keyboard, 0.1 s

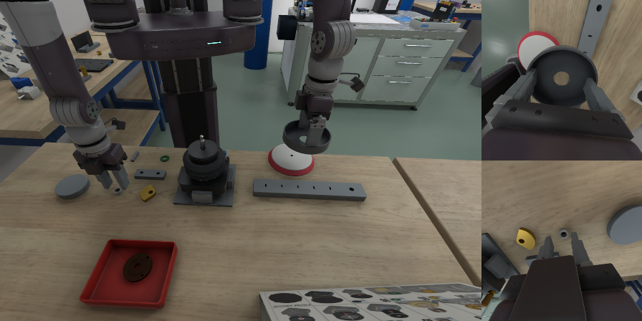R -330 461 399, 0 100 0, -100 0 5, 37. L 180 343 472, 0 100 0, -5 0 -100, 92. Base. Camera 499, 1 68 73, 100 -2 0

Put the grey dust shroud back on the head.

L> a14 r7 s2 z2
